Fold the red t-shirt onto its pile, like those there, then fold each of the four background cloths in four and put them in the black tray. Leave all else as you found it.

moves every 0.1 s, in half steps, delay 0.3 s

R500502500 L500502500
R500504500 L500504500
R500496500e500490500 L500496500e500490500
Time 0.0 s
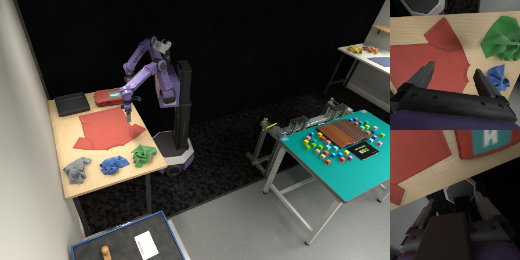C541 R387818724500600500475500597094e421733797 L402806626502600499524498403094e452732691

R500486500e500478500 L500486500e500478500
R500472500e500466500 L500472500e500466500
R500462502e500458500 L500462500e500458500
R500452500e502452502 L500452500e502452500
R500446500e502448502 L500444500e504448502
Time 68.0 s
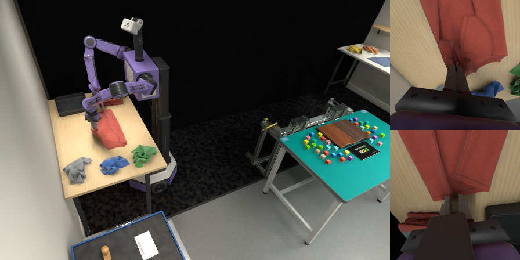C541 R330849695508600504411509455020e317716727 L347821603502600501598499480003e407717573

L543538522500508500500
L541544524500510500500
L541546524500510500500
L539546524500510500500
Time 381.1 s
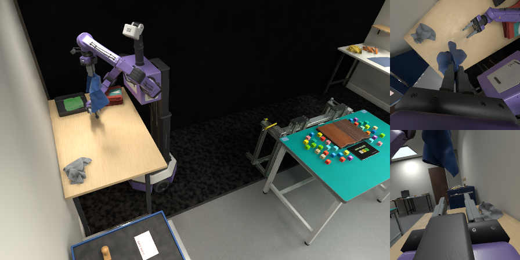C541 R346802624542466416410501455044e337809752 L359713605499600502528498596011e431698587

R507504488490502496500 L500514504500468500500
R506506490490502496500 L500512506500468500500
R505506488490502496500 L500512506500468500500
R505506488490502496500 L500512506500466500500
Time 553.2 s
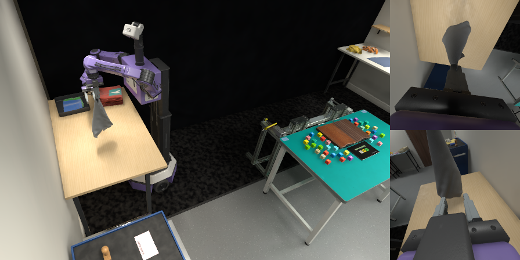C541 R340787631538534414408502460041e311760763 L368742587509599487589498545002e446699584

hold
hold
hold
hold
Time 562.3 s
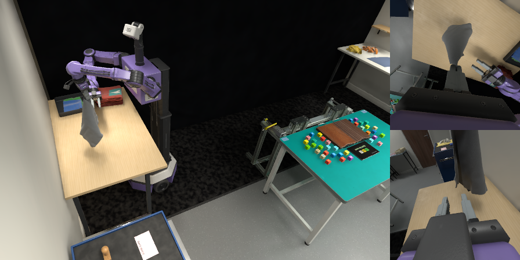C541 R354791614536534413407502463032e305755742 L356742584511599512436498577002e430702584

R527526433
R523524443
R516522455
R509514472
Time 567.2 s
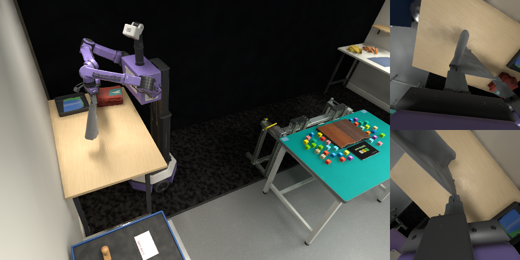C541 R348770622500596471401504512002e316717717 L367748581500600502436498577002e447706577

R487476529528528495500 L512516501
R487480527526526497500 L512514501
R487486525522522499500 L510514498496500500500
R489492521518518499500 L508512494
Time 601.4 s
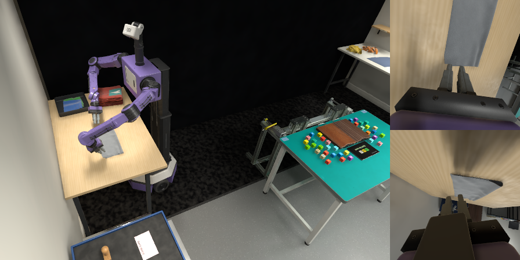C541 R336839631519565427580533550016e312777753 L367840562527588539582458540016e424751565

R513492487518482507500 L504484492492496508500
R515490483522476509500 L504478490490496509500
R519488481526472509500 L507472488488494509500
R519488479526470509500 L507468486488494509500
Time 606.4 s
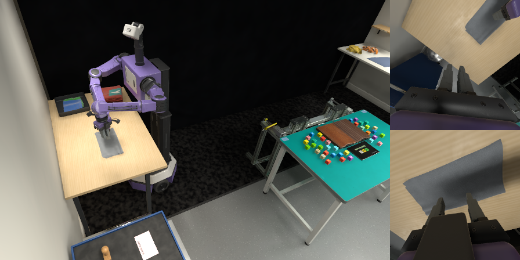C541 R368843602500600500477500597054e335758676 L388780539500600502555498583016e467732567

R498508500500536500500
R500508502500536500500
R500508502500534500500
R500510502500534500500
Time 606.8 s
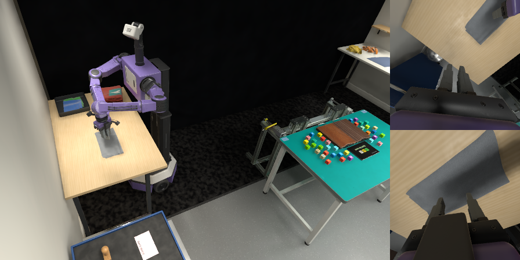C541 R367844602500600500498500600054e335759677 L388780539500600502555498583016e467732567

R500510500500534500500
R500510500500534500500e500514502
R500508500500534500500
R500508500500534500500
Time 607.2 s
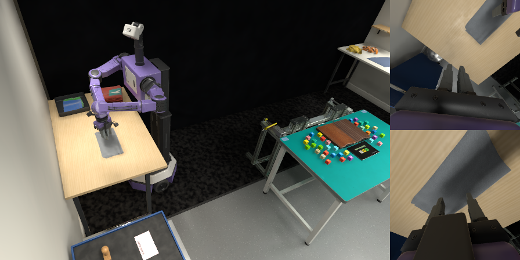C541 R367844602500600500519500598054e335760677 L388780539500600502555499583016e467732567

R500508500500534502500
R500510500500534502500
R500510500500534500500
R500510500500536500500
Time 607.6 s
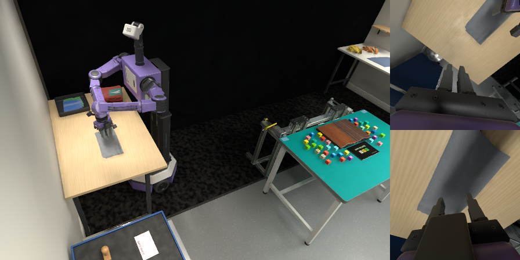C541 R366845602500600500540500592054e335762677 L388780539500600502555498583016e467732567

R500508500500536500500
R500508502500534500500
R500508502500534500500
R500510500500534500500
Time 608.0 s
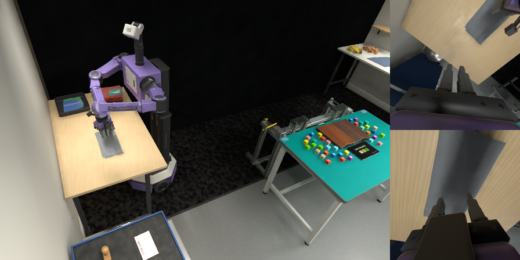C541 R366846603500600500559500581054e335763677 L388780539500600502555498583016e467732567

R500510500500534500500
R500510500500534500500
R500508502498534500500
R500508500498534500500
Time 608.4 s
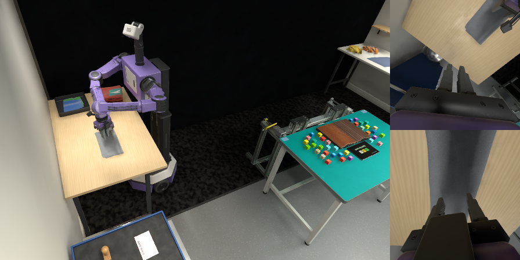C541 R366846603500600500574500567054e335764678 L388780539500600502555499583016e467732567

R500510500500536500500
R500510500500536500500
R502510500500534500500
R500508500500534500500
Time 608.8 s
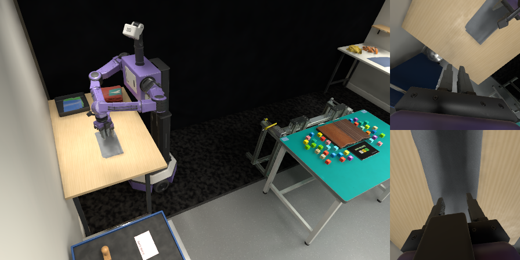C541 R365847603500600500587500550054e335766678 L388780539500600502555499583016e467732567

R500508500500534500500
R500508500500534500500
R500510500500534500500
R500510500500534500500
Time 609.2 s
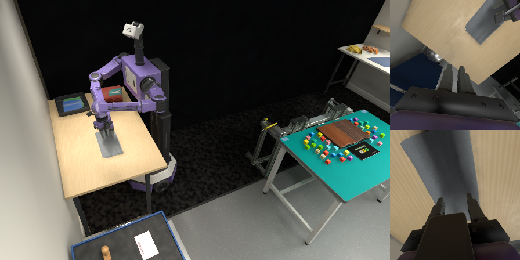C541 R365847604500600500595500530054e335767678 L388780539500600502555498583016e467732567

R500510500500534500500
R500510500500536500500
R500510500500536500500
R500508500500536500500
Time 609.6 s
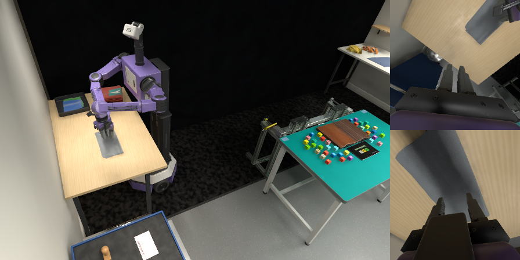C541 R365848604500600500600500510054e335768679 L388780539500600502555498583016e467732567

R500508500500536500500
R500508502500538500500
R500510502500542500500
R500510502500544500500
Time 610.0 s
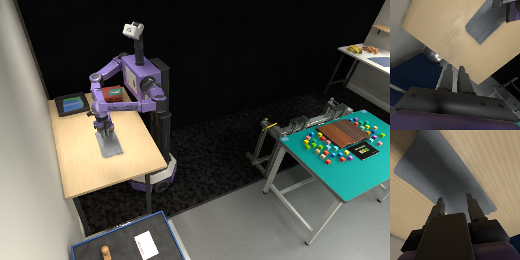C541 R365848605500600500599500487054e335769679 L388780539500600502555498583016e467732567

R500510500500544500500
R500508500500544500500
R500508500500546500500
R500508500500546500500
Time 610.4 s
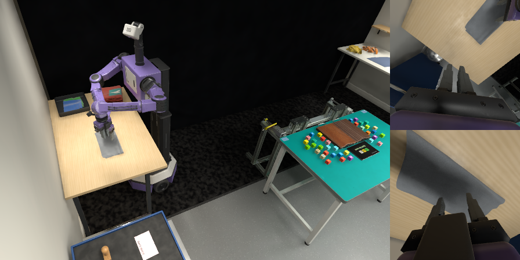C541 R365849605500600500592500462054e335771680 L388780539500600502555498583016e467732567

R500510502500544500500
R500510502500542500500
R500510500500540500500
R500512500500540500500
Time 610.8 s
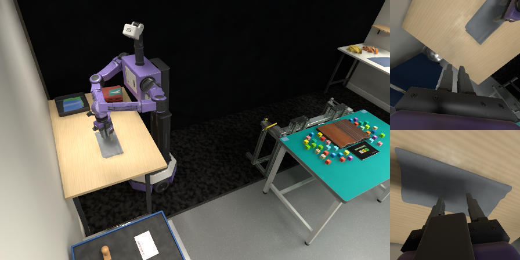C541 R366850606500600500578500438054e335773680 L388780539500600502555498583016e467732567

R500512500500536500500
R500512500500532500500
R500512500500528500500
R500512502500524500500
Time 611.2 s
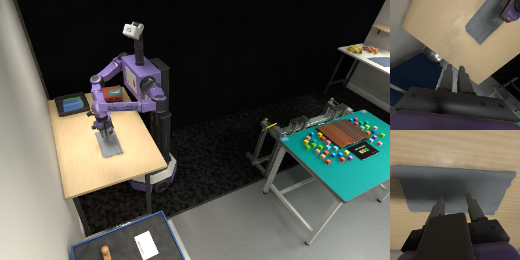C541 R366851606500600500561500421054e336774680 L388780539500600502555498583016e467732567

R500514502500518500500
R500516502500514500500
R500520500
R500524500e508518500
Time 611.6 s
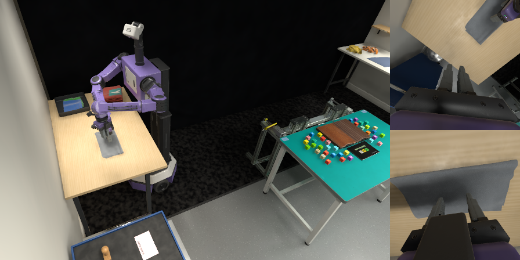C541 R366852607500600500548500412054e336776681 L388780539500600502555498583016e467732567

R500528500
R500530500
hold
R500514500
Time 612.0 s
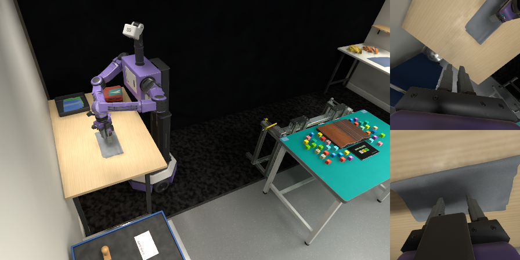C541 R366855607500600500545500411054e337778681 L388780539500600502555498583016e467732567

hold
hold
hold
R500512498
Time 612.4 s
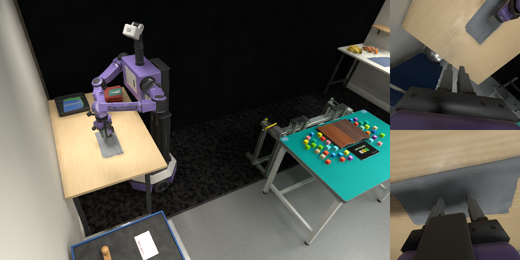C541 R366857607500600500545500411054e338779681 L388780539500600502555499583016e467732567

R498520498
R498524498
R498524500
R500518500
hold
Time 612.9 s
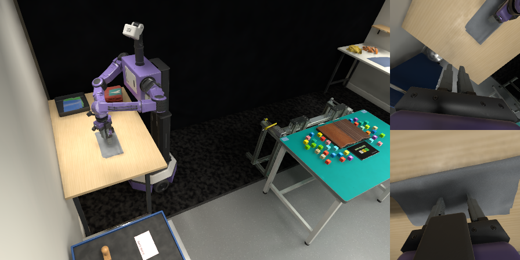C541 R366859606500600500545500411054e339780681 L388780539500600502555499583016e467732567

hold
hold
R500510500500500500497
R500510500500500500508
R500510500500500500497
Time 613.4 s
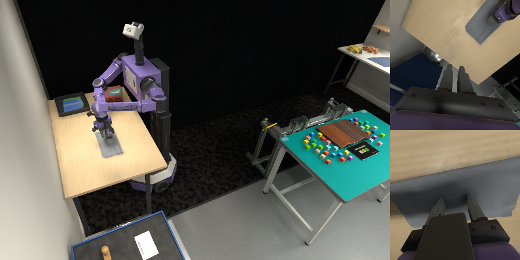C541 R366860606500600500545500411054e339781681 L388780539500600502555499583016e467732567

hold
R500510500500500500497
hold
R500510500500500500497
